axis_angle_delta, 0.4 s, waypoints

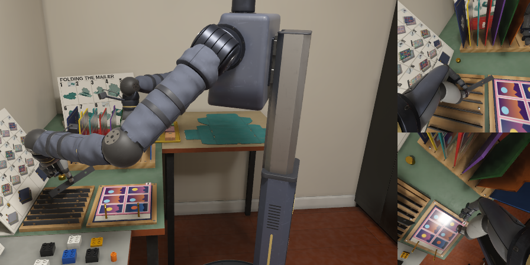R 442 61 145, -32 67 -67, 29 -60 -74, 17, tips 15 31 125, 23 63 125, 6 63 125, -10 41 66, -21 39 59. L 542 261 91, -29 -27 -92, -81 58 9, 0, tips 15 -39 124, 16 -53 125, 6 -44 66, -10 -41 58, -21 -40 53. Base. Camera -174 1056 631, 30 -89 -35, -94 -33 2

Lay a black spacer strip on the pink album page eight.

right position: 0.0 -0.1 0.1; gripper: 1.7; thumb: 0.0 0.0 0.0; index: 0.0 0.0 0.0; middle: 0.0 0.0 0.0; ring: 0.0 0.0 0.0; little: 0.0 0.0 0.0
left position: -6.0 4.5 3.0; rotation: -0.29 0.58 0.76 38.6; thumb: 0.1 -0.6 -0.2; index: 0.1 0.7 -0.3; middle: 0.0 -0.1 -0.3; ring: 0.0 -0.1 -0.2; little: 0.0 -0.1 -0.2
base: 0.0 0.0 0.0
